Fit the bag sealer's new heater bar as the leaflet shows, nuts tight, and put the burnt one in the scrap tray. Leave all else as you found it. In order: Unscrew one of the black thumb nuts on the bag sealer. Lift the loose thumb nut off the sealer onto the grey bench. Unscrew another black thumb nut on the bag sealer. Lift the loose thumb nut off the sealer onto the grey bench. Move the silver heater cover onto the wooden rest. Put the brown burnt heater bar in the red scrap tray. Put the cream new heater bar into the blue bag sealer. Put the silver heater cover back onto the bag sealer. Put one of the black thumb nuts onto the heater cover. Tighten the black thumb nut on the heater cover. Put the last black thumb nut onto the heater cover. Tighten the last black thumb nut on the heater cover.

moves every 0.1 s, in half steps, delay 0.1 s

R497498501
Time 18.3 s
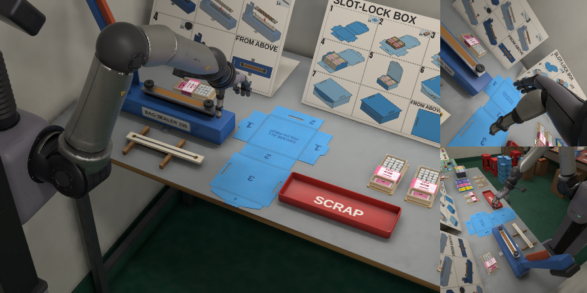C541 R498767590500600500548500588081t513490603i518589604m503590605r489590602e453681520

hold
Ri501500500r500491501
Rm501500500r500464495
Ri502500500m502500500r502446473
Rr502456456
Rr502480460
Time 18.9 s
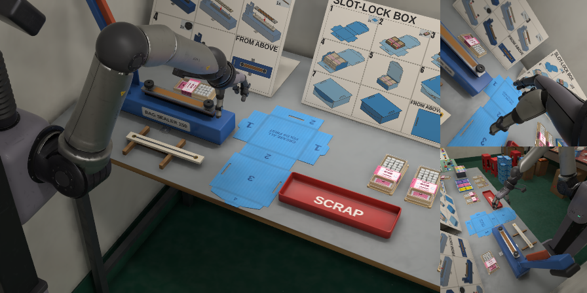C541 R498767590500600500548500588081t513490603i519589604m504590605r489554596e453681520

hold
hold
R497500501t500501500i500499500m500499500r500500497
R492502512500502500500t500509501i500488501m500491500r500500499
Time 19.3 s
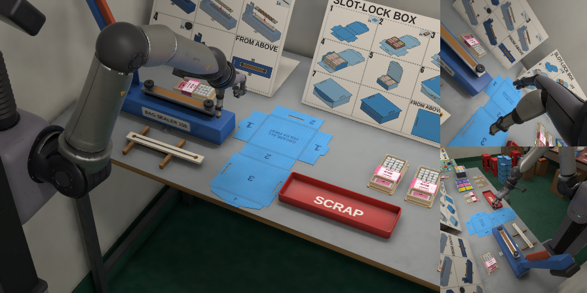C541 R498767590500600500548500588081t513489603i520589604m505590605r491534557e453681520

R484506523500504500500t500512501i500485501m500488500
R477510538500508500500t500515501i500487500m500488500
R471514546500510500500t500513500i500489500m500488500
R468516553500512500500t500506500i500495500m500489500
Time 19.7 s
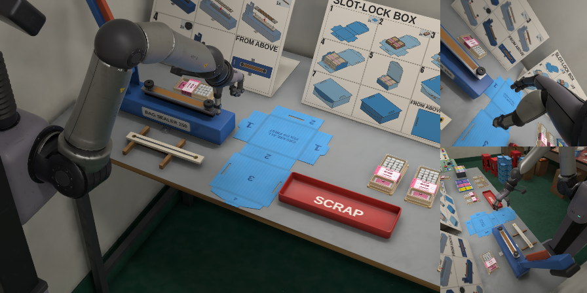C541 R496768593500600500550500587063t513501605i520575605m505578605r491534556e451681523

R464516560500512500500t500506500i500496500m500495500
R462518564500512500500t500502500i500499500m500500499
R462518566501512498500t500512499i500494500m500497499r500500499
R462518564501512498500t500502500i500499500m500498500r501500500
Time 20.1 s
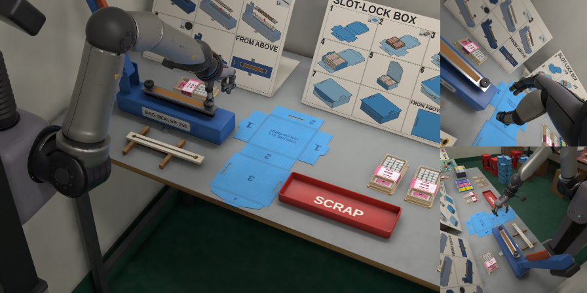C541 R491771603500600500556500583047t513509605i520569605m505570605r491534556e445681535

R463516558501510498500t501511499i500494500m500493500r500500499
R468514549500510500500t500496500i500502500m500500501r500500501
R473512538r499500500
R483508525m500502500r500500501
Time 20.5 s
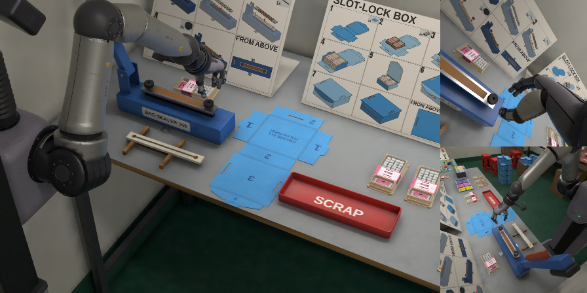C541 R485774613500600500561500579035t513517604i520564605m505565605r492534555e438684546

R492504512500502500500
hold
R498498499
Rr500500499
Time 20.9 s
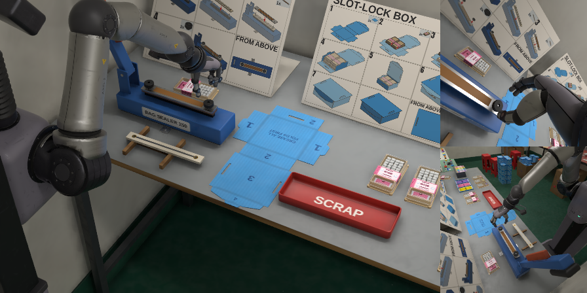C541 R483775616500600500563500578044t513511604i520568605m505567605r492534556e435686549

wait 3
R497496501
hold
hold
R498498499
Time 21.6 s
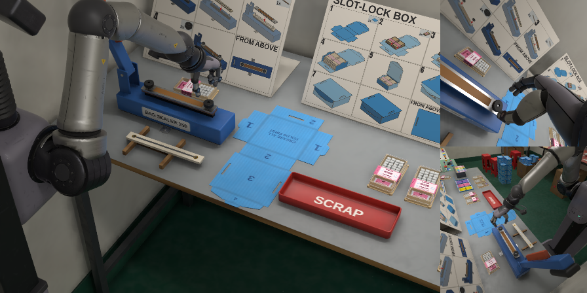C541 R483775616500600500562500578044t513511604i520568605m505567605r492534555e435686549

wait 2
R499506497t500504500i500498500m500498500
R499516497t501517498i499492499m500492499r500500499
R499528497t500506500i500497500m500497500r500500501
R501534498t501519496i499490499m500490498r500500498
R499538497t499493501i501502501m500502501r500500501
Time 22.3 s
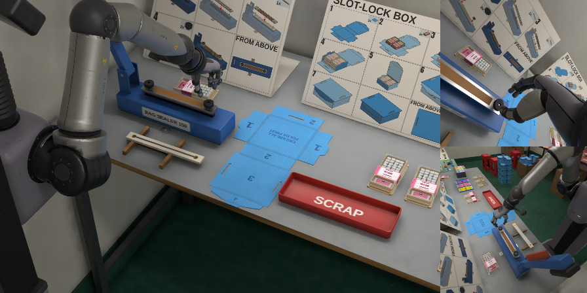C541 R483777615500600500562500578028t513521604i519562605m505562605r492534555e436686550

R500538496i501503500
R497534496
R499528497i500502500
R498516499m500501500
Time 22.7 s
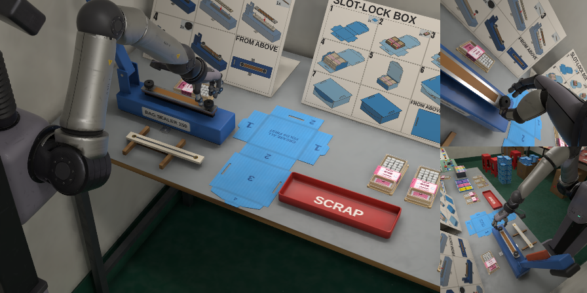C541 R483784615500600500562500578035t512516604i520564605m505564605r492534556e438688552

hold
R498500499
hold
hold
R500500500t500509500i500491500m500491500
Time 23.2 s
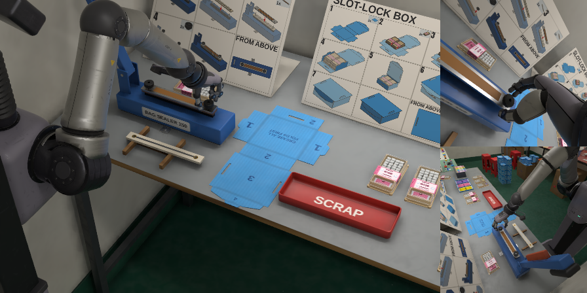C541 R483786615500600500562500578037t512514605i520564605m505565605r492534556e439689553

Rt500513500i500488500m500488500
Rt500510500i500490500m500490500
Rt501507498i499498499m500497498r500500499
Rt503519492i498492496m500491494r500500497
